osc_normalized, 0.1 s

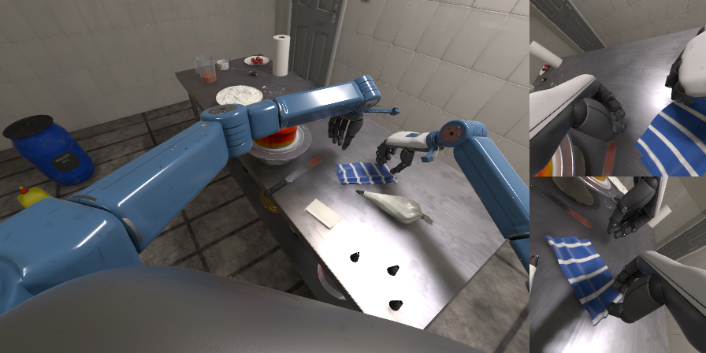R 848 -336 33, 8 -5 -100, 72 69 2, 34, tips 21 39 177, 30 94 178, 6 95 178, -17 96 172, -39 99 155. L 894 -150 79, -14 1 -99, -99 -2 14, 9, tips 22 -50 176, 30 -80 178, 6 -80 178, -18 -80 173, -39 -88 155. Camera 137 15 651, 65 16 -75, 23 -97 0

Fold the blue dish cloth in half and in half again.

[0.001, 0.001, -0.009, 0.000, 0.000, 0.000, 0.48, 0.000, 0.000, 0.000, 0.000, 0.000, 0.000, 0.000, 0.000, 0.000, 0.000, 0.000, 0.000, 0.000, 0.000, 0.000, 0.006, 0.002, -0.001, 0.000, 0.000, 0.000, 0.92, 0.000, 0.011, 0.001, 0.000, 0.000, 0.000, 0.000, 0.000, 0.000, 0.000, 0.000, 0.000, 0.000, 0.000, 0.000]
